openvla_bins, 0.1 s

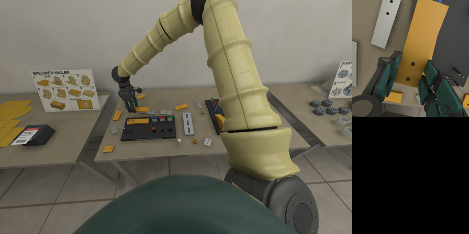R -282 -62 774, 0 68 74, -7 74 -67, 40. Base. Head -28 47. Camera 653, 0 -68 -73

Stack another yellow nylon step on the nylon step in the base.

122 134 123 127 124 123 63 128 128 128 128 128
